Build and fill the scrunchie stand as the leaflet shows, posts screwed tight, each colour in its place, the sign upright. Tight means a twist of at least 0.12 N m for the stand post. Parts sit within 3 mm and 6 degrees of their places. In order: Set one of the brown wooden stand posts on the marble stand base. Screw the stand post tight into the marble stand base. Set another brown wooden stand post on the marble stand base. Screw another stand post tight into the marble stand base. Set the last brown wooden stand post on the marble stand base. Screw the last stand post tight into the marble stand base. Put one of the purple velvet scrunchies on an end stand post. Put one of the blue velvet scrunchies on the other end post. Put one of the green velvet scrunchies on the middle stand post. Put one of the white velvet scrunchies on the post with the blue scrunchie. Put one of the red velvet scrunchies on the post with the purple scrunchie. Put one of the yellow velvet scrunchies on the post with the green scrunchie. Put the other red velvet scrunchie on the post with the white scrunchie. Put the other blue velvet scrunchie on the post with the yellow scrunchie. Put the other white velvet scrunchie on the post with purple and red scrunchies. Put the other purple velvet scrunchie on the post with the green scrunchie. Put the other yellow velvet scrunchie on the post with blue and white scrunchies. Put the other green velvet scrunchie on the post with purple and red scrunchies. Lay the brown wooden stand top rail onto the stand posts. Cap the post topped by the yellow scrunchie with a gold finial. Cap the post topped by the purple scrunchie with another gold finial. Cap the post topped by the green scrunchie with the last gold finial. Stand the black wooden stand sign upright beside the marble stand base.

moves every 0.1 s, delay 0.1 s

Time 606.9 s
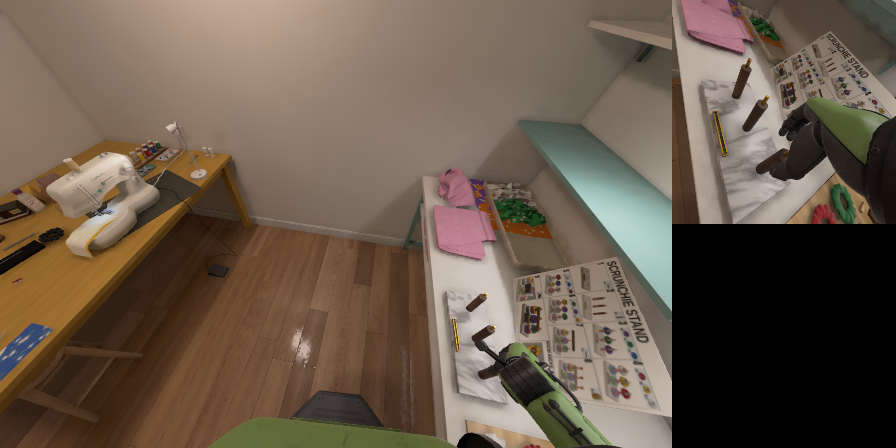C548 R611676281501600501587499550047t515516625i523577626m506578625r490540566e603603198 E505548

R500479500e499479500
R500483500e496482500
R500491500
hold
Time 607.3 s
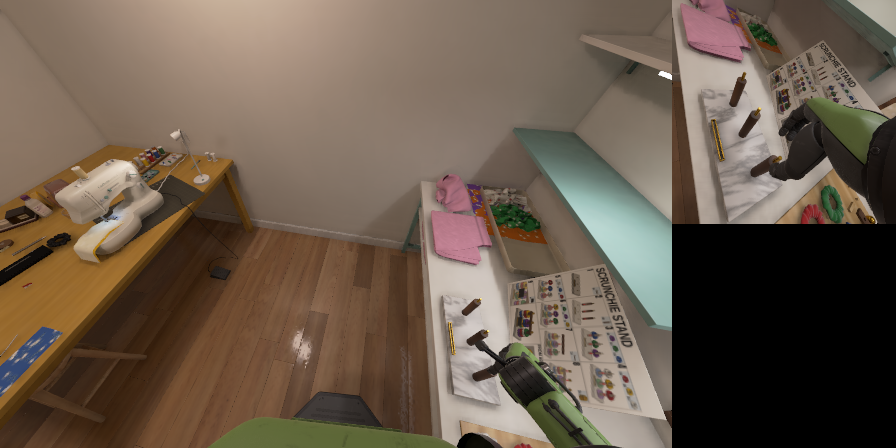C548 R611678281500600501587499550047t515516625i523577626m506578625r490540566e602605199 E505548

hold
hold
hold
hold
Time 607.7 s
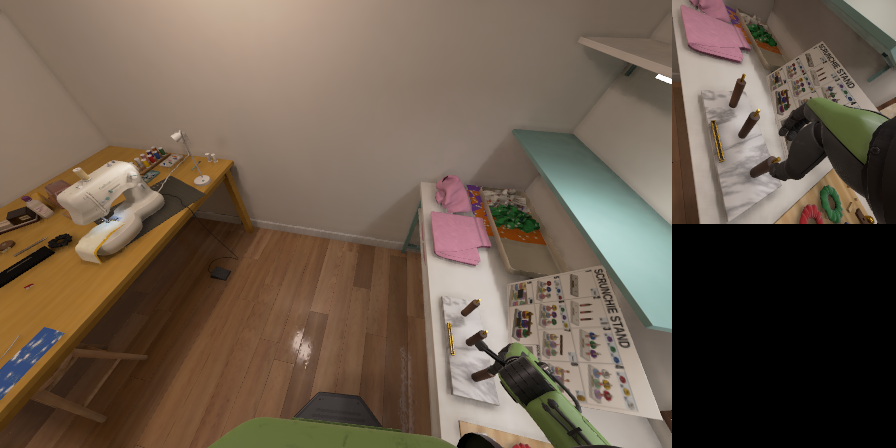C548 R611678281500600501587499550047t515516625i523577626m506578625r490540566e602605198 E505548

B500500493
B500500480
B500500463
B500500448
